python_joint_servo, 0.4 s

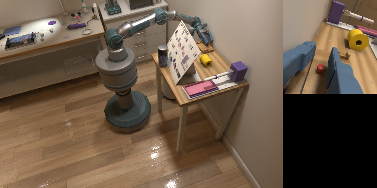R joints -2 74 45 -74 87 -60, 766 -216 897, -6 -96 -26, -100 6 0, 28. Torso joints 113. Base. Camera -129 -1328 1843, 15 64 -75, 94 -34 -10
arm.servo_j([-0.031, 1.294, 0.785, -1.299, 1.523, -1.050])
arm.gripper.move(0.028)
torso.move(0.113)
base.move(0.000, 0.000, 0.000)

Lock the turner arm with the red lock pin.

arm.servo_j([-0.020, 1.307, 0.775, -1.316, 1.520, -1.050])
